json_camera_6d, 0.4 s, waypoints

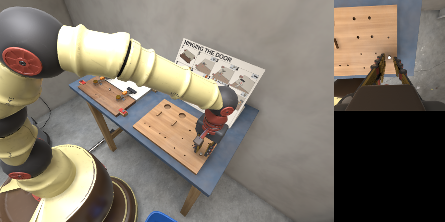R 144 154 657, -2 66 76, 78 48 -40, 26. Base. Camera 642, 2 -65 -76
{"arm": {"position": [0.144, 0.154, 0.657], "rotation": [0.627, -0.579, 0.521, 0.779, 0.485, -0.398], "gripper": 0.026}, "base": [0.000, 0.000, 0.000]}

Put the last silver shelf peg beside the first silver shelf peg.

{"arm": {"position": [0.144, 0.170, 0.675], "rotation": [0.627, -0.579, 0.521, 0.778, 0.485, -0.398], "gripper": 0.026}, "base": [0.000, 0.000, 0.000]}
